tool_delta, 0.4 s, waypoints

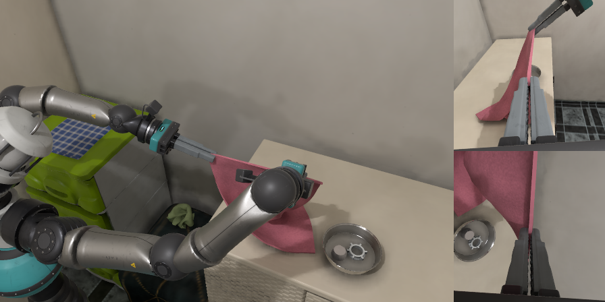R 138 577 570, 35 61 71, 28 -80 54, 3. L -61 580 655, 91 29 -29, -31 1 -95, 2. Camera 878, -3 65 76, 100 4 0

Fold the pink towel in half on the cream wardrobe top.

R490499414475496502497 L551561484490510503498
